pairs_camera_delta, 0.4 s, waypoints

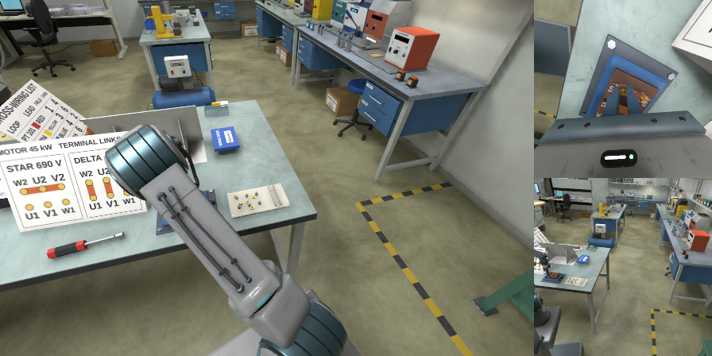R -334 94 859, -1 73 68, -73 -47 50, 12. Base. Camera 722, 0 -73 -68

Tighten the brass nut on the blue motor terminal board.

position x=+2 y=+2 z=+0 rotation rx=-0.6 ry=+37.8 rz=+34.5 grip=-5 | base forward=+0 left=+0 turn_left=+0.0
